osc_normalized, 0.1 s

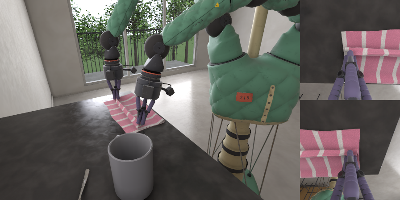R 298 -600 25, 0 0 -100, -25 -97 0, 4. L 475 -415 27, 20 -19 -96, -27 -95 14, 4. Camera 947 -228 333, -87 -28 -41, -29 96 -3

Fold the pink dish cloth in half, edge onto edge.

[0.009, -0.004, -0.001, -0.043, -0.038, 0.000, 1.00, 0.000, 0.000, 0.000, -0.012, -0.006, 0.000, 1.00]
